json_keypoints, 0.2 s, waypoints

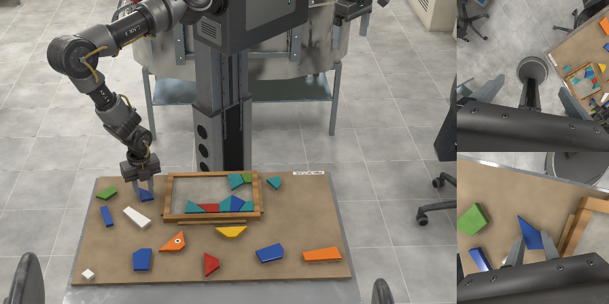R 117 -522 34, 0 0 -100, 28 96 0, 33. L 378 79 437, 0 0 -100, 0 -100 0, 110. Base. Camera 1272 -1156 1172, -60 51 -61, 66 75 -2
{"right": {"points": [116.7, -521.7, 153.8, 108.9, -547.1, 33.8, 124.1, -496.2, 33.8]}, "left": {"points": [378.4, 78.9, 557.5, 378.5, 13.9, 437.5, 378.3, 143.9, 437.5]}, "base": [0.0, 0.0, 0.000]}

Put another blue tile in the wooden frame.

{"right": {"points": [116.7, -521.1, 153.6, 113.6, -530.9, 33.6, 119.5, -511.3, 33.6]}, "left": {"points": [378.9, 78.7, 557.3, 378.9, 13.7, 437.3, 378.8, 143.7, 437.3]}}
